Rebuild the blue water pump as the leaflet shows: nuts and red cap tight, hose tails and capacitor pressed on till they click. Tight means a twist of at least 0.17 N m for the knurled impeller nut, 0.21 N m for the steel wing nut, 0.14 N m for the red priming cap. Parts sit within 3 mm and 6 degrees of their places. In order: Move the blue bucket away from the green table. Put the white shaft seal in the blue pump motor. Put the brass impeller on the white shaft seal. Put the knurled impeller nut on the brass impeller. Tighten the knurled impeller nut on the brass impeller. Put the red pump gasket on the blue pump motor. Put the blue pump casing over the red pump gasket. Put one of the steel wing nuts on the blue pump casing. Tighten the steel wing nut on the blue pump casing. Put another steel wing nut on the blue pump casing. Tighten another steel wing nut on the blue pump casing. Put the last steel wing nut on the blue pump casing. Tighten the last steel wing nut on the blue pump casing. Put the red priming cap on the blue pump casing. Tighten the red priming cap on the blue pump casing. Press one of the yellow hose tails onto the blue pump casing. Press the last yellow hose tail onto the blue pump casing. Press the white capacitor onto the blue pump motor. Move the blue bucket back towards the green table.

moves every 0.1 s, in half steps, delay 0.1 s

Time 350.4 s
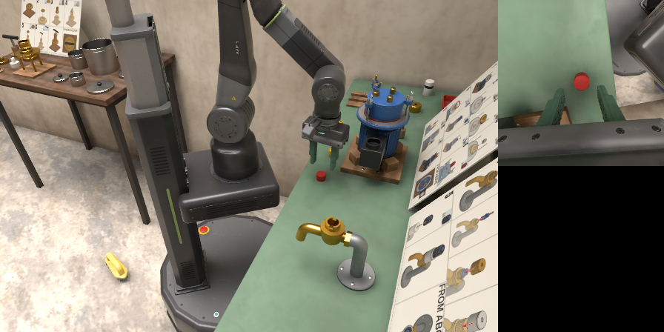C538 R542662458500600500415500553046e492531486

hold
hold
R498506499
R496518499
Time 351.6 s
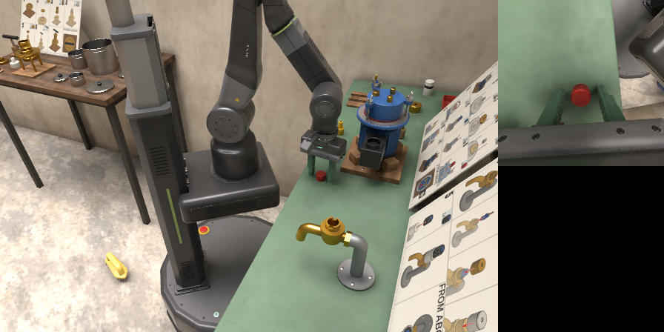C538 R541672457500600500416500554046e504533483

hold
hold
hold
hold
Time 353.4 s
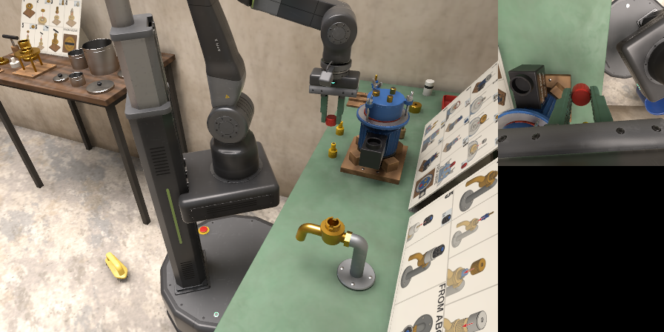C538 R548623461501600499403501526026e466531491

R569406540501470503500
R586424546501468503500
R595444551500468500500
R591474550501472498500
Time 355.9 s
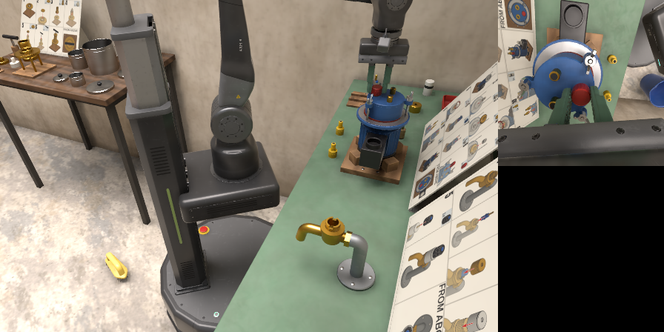C538 R577618478500600500405500531026e490531489

R496502499500596500500
R496502501500608500500
R496502501500610500500
R496502501500612500500
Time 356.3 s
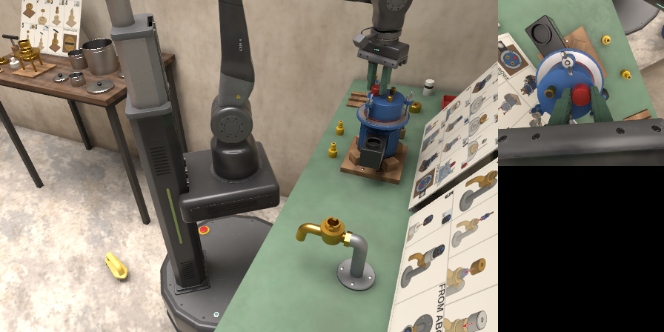C538 R577618478500600500452500588026e490531489

R496500501500612500500
R496500501500612500500
R496500501500612500500
R496502501500612500500
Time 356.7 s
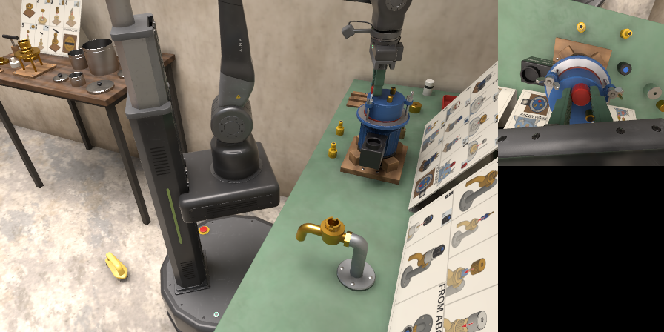C538 R577618478500600500533500594026e489531489

R497502501500612500500
R497502501500612500500
R497502501500612500500
R497502501500612500500
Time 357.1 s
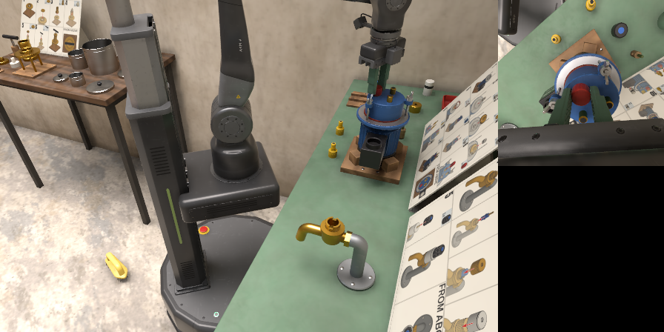C538 R577619478501600500592500538026e490531489

R497502501500612500500
R499502502500612500500
R499502502502610501500
R499502502502610501500
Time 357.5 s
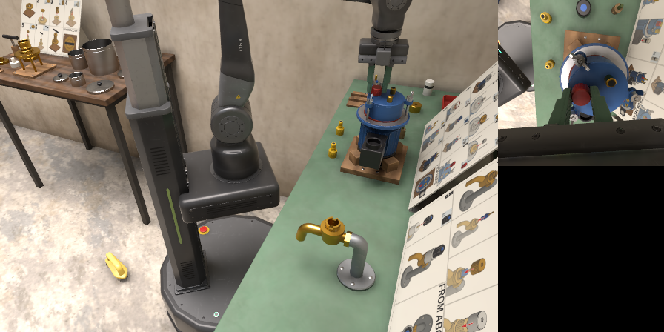C538 R577619478500600500591500458026e490531489

R500502500500612500500
R500502500500612500500
R500502500500604500500
R499500502500566500500
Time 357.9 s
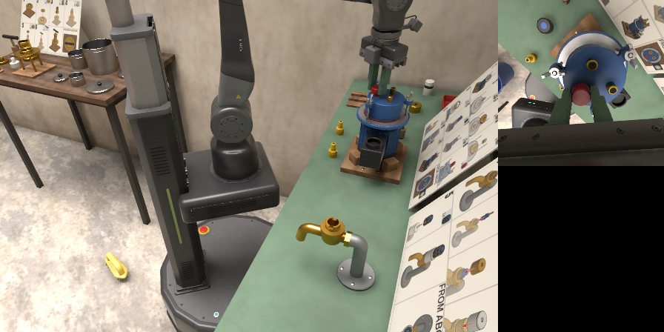C538 R577619478500600500532500405026e490531489

R499500502500524500500
hold
hold
R497502501500486500515
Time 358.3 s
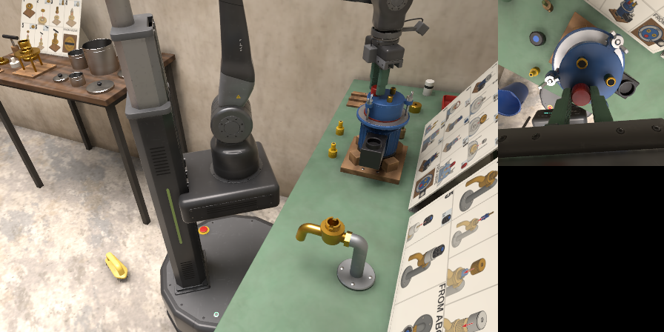C538 R577619478500600499522499402026e490531489

R497502501500466500509
R496502501502430501500
R496502501502398501500
R497500501500382500500
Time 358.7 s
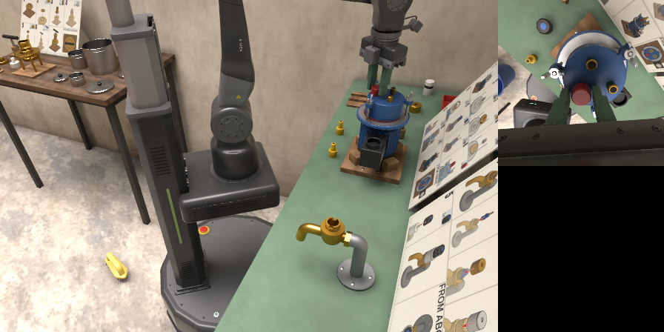C538 R577619478500600500565500424035e490531489

R500498500500380500500
R498500499500380500500
R498500499500380500500
R500498500500380500500
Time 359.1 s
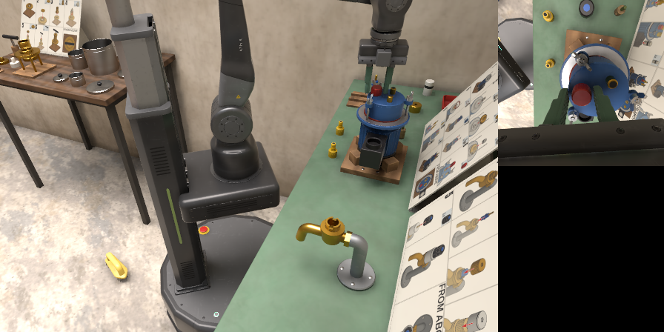C538 R577619478500600500600500503035e490531489

R500498500500380500500
R500500500500380500500
R498500499500380500500
R498500499500380500500
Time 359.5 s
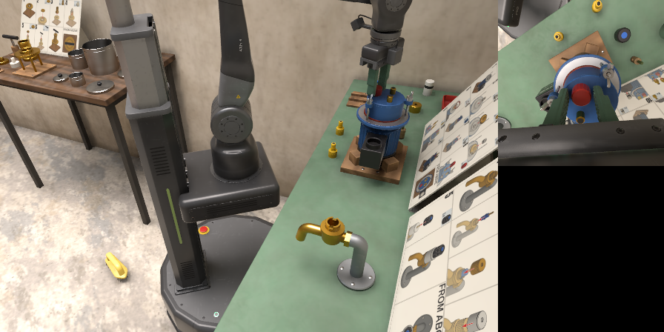C538 R577619478500600500559500580035e490531489

R499500502500380500500
R499498502500380500500
R500498500500380500500
R498500499500380500500
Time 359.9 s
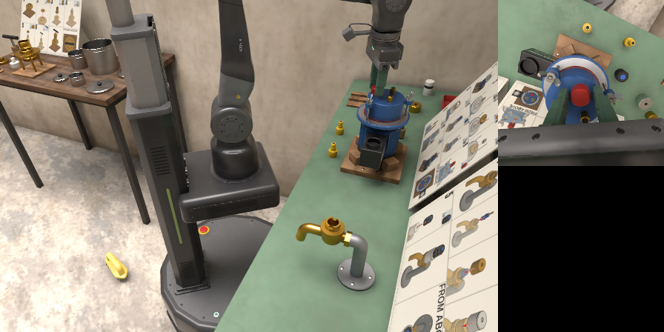C538 R577619478500600500474500597035e490531489

R498500499498380499500
R500500500498380499500
R499498502500380500500
R499500502500382500500
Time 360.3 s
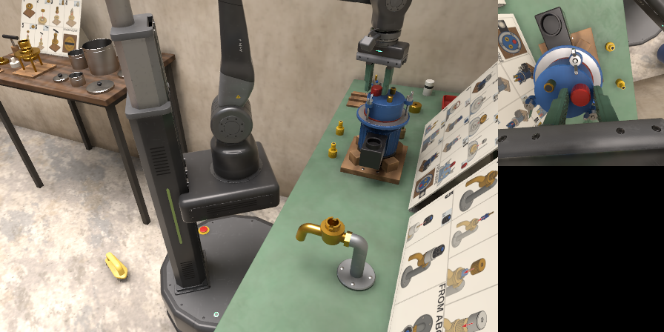C538 R577619478500600500408500540035e490531489

R498500499500382500500
R498500499500380500500
R500498500500380500500
R499498502500380500500
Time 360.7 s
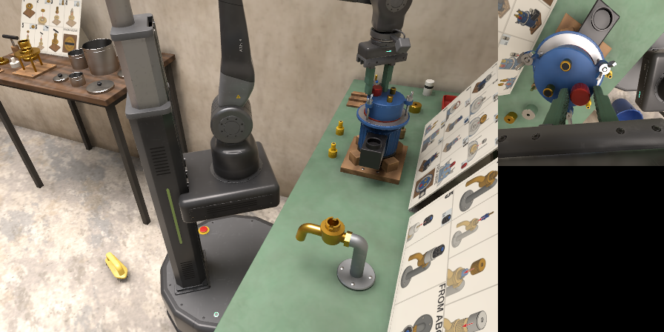C538 R577619478500600500411500453035e490531489

R497500501500380500500
R498500499500380500500
R500500500500390500480
R500500500500444500500
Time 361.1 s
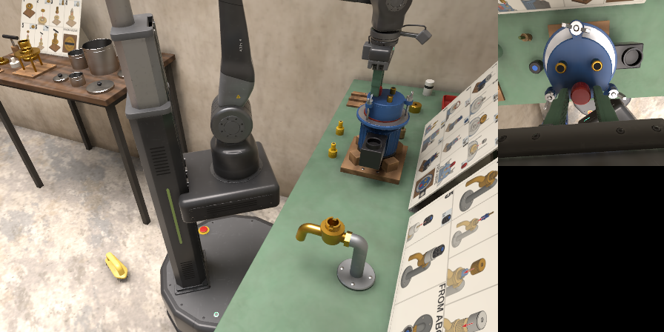C538 R577619478500600500479500402035e490531489

R500500500501508498500
R498498499501566498500
R498498499500604500500
R498500499500618500500
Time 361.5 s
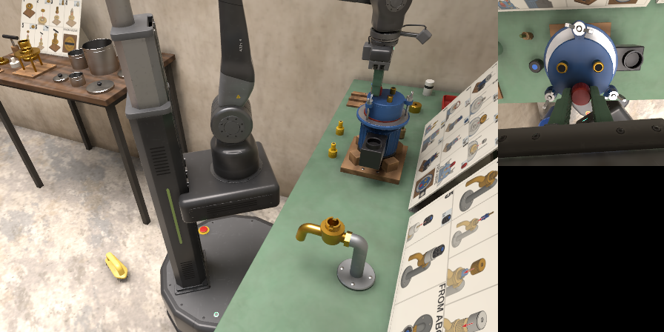C538 R577619478500600500444500417026e490531489

R498500499500620500500
R498500499500620500500
R498500499500620500500
R498500499500620500500
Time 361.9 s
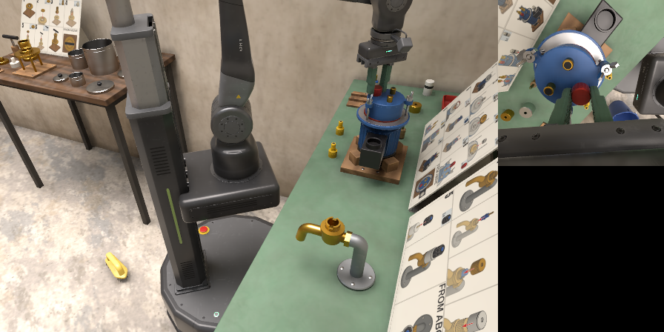C538 R577619478500600500400500492026e490531489

R496500499500620500500
R496500499500620500500
R496498499500620500500
R496500499500620500500
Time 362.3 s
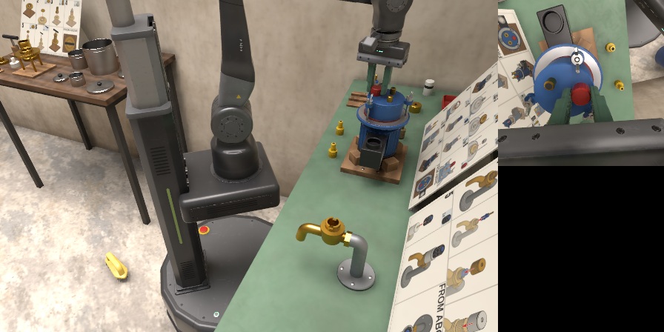C538 R577619478500600500431500573026e490531489

R496500499500620500500
R496500501500620500500
R496500501500620500500
R496500501499620502500
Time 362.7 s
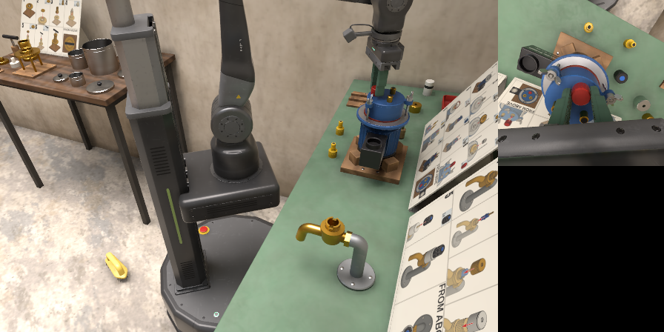C538 R577619478500600500514500599026e490531489

R496500501499620502500
R496500501500620500500
R496500501500620500500
R496500501499620502500
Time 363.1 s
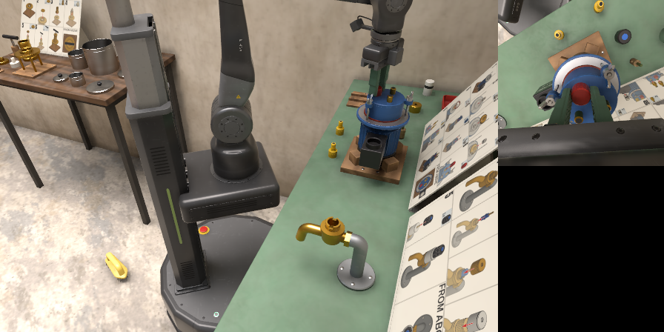C538 R577619477501600500586499550026e490531489

R497500501499620502500
R497500501500620500500
R497500501500620500500
R497500501500620500500
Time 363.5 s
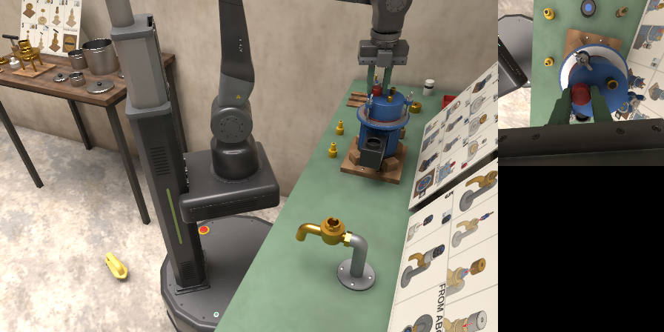C538 R577619477500600500593500464026e490531489

R497500501500620500500
R497500501500620500500
R497500501500612500500
R497500501500570500500
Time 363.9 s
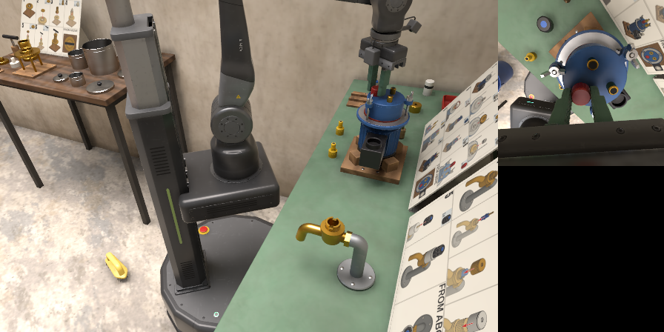C538 R577619478500600500532500405026e490531489

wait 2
R497500501500500500500
hold
R497500501500498500514
R497500501500486500509
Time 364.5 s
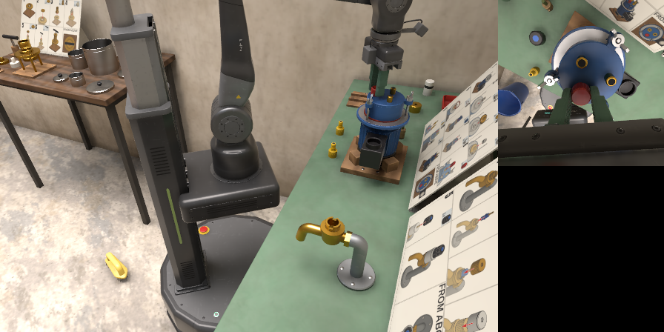C538 R577619478500600500522500402026e490531489

R497500501500466500500
R500498500500430500500
R500498500500398500500
R500500500500384500500
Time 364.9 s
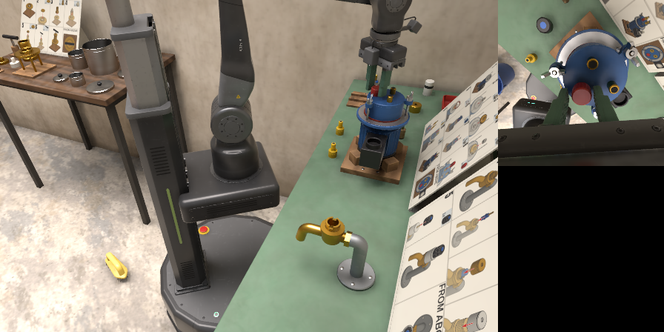C538 R577619478500600500565500424035e490531489

R500500500500380500500
R500500500500380500500
R498498499500380500500
R498498499500380500500
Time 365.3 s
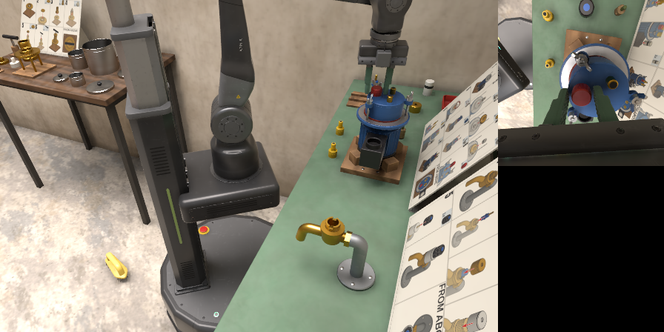C538 R577619478500600500600500504035e490531489

R500500500500380500500
R500500500500380500500
R499498502499380502500
R499498502499382502500
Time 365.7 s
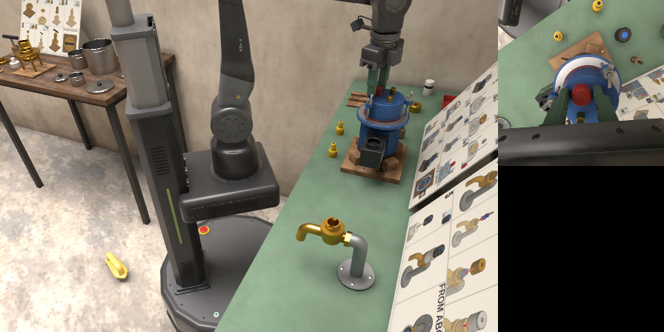C538 R577619478500600500559500580035e490531489

R500500500500382500500
R498500499500380500500
R498498499500380500500
R499498502500380500500
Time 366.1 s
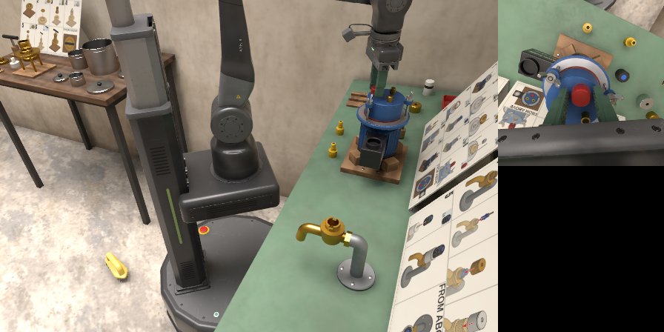C538 R577619478500600500475500597035e490531489

R499500502500380500500
R498500499500380500500
R498500499500380500500
R500500500500380500500
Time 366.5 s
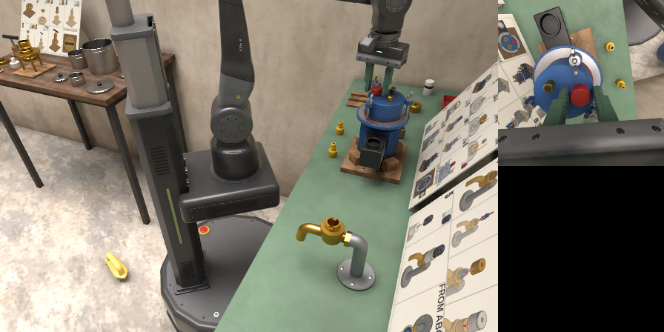C538 R577619478500600500408500540035e490531489

R500498500500380500500
R500498500500380500500
R497500501500380500500
R497500501500380500500
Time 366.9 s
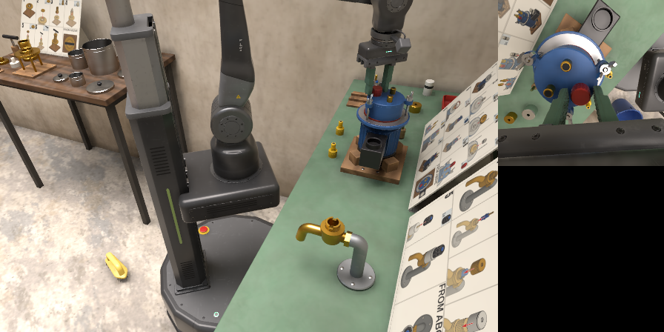C538 R577619478500600500412500453035e490531489

R498500499500380500500
R500500500501380498500
R500500500501392498480
R498500499500446500500
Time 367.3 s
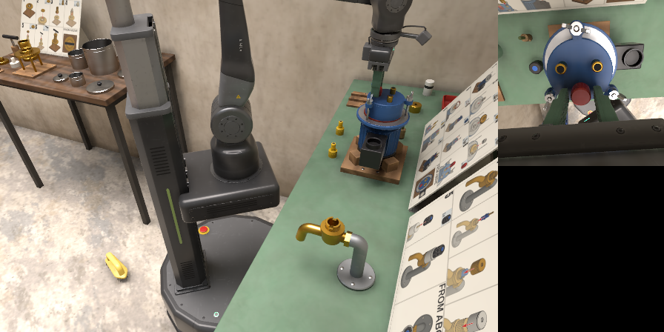C538 R577619478500600500478500402035e490531489

R500500500500508500500
R499500502500564500500
R497500501500602500500
R498500499500618500500
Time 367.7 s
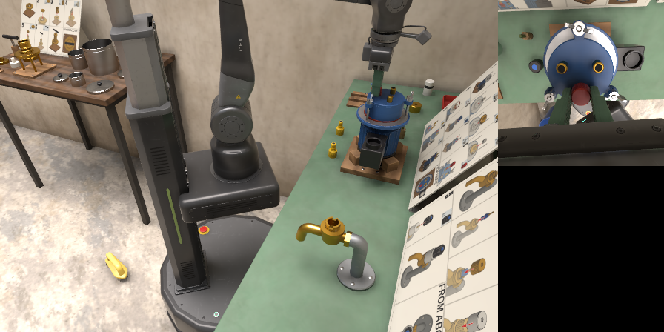C538 R577619478500600500444500417026e490531489

R498500499500620500500
R498500499500620500500
R498500499500620500500
R498500499500620500500
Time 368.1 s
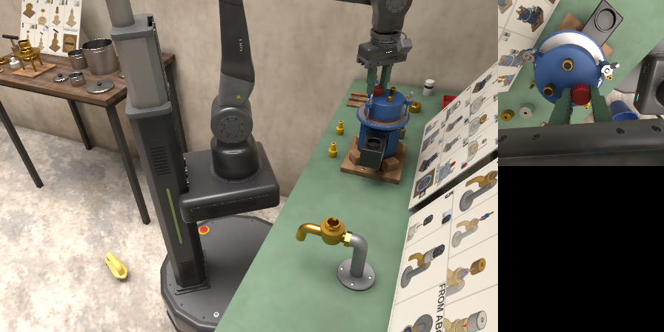C538 R577619478500600500400500492026e490531489

R496500499500620500500
R496500499500620500500
R496500499500620500500
R496500499500620500500
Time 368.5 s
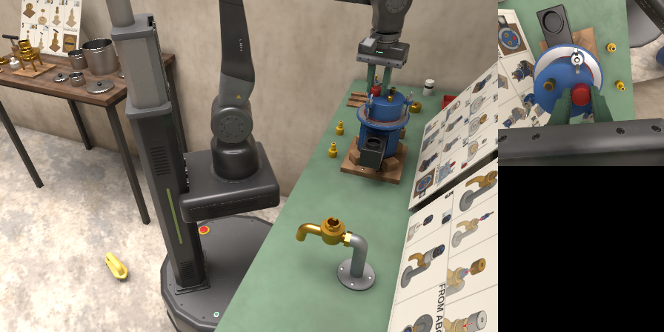C538 R577620478500600500432500573026e490531489

R496498499500620500500
R496498499500620500500
R496500501500620500500
R496498501500620500500
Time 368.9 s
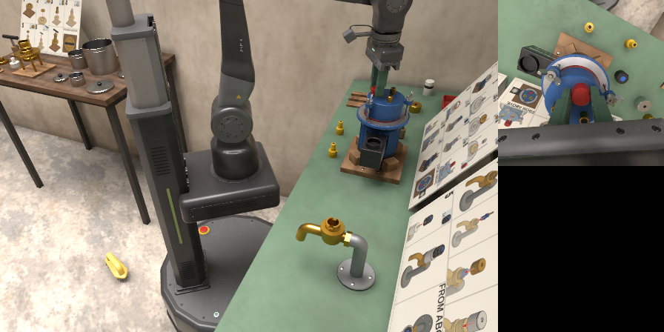C538 R577620478500600500514500599026e490531489

R496498501500620500500
R496498501500620500500
R496498501500620500500
R495498503500620500500
